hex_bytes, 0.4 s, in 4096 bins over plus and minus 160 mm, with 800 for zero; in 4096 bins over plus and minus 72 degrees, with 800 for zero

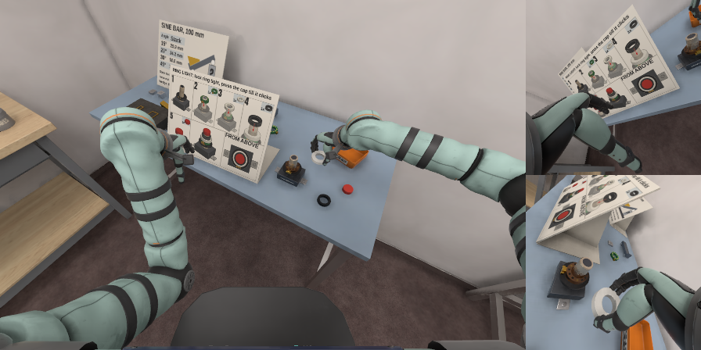R 182 491 454, 0 100 0, -40 0 92, 46, tips 13 10 105, 18 69 105, 4 69 105. L -195 398 341, 0 100 0, 0 0 -100, 81, tips 13 10 103, 18 -89 104, 3 -90 105. Base. Head 0 50. Camera 1463, 0 79 61, 100 0 0

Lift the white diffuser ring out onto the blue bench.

6BE74FA8B8047F98209B28008008008008008008008008008048007FF800800800000800800800800800800800800800800800800800800
